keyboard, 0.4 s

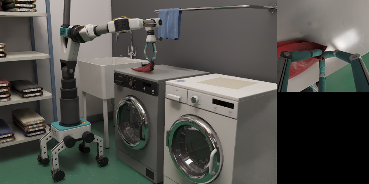R 113 288 2312, 7 99 -10, -41 -6 -91, 7, tips 0 -9 199, 1 4 197, -15 6 199. Base. Camera 1242, 0 23 97, 100 0 0

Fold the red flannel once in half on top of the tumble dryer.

> d29 f32 s34 i4 j3 x7
